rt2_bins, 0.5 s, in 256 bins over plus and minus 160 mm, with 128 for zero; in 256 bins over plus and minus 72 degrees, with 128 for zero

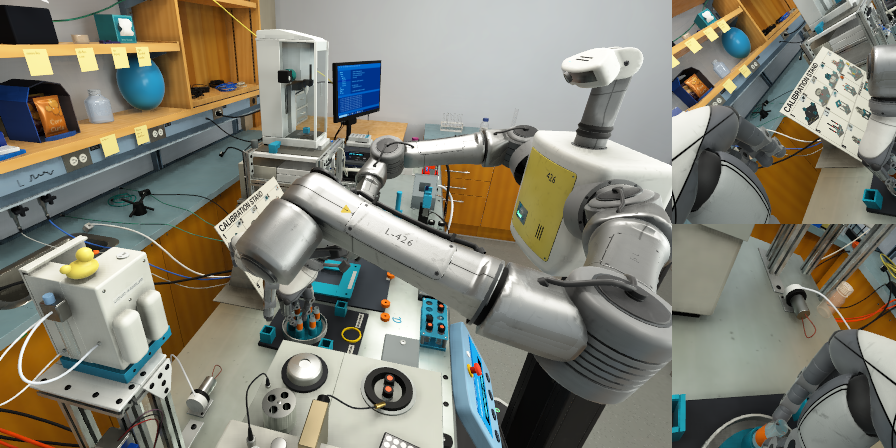R 702 117 75, -5 -2 -100, 76 64 -5, 5, tips 16 34 134, 17 63 136, 7 48 71, -11 45 63. L 726 336 351, 13 -23 -96, -50 83 -26, 104, tips 9 10 133, 25 -112 135, 6 -113 135, -11 -113 131. Base. Camera 577 830 731, 4 -89 -46, -100 -6 3

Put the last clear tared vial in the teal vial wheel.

0 128 128 128 128 128 128 235 128 123 129 127 133 129 128 128 127 128 128 128 128 128 128 128 128 128 0 128 128 128 128 128 128 128 128 128 128 128 128 128 128 128
